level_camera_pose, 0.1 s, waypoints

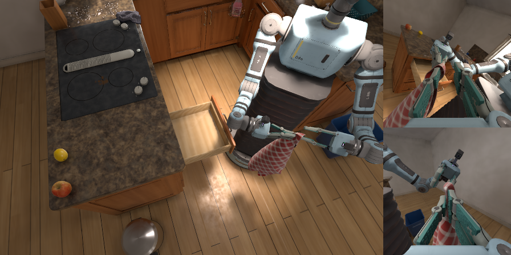R 406 797 357, 96 5 -27, -27 5 -96, 4. L 466 769 348, -89 17 42, 26 -56 78, 30. Camera 1970, 0 90 44, 100 0 0
R601699339596505473473505404004 L617692337411517542526444578030

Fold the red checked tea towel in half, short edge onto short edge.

L615693338411517542526444578030
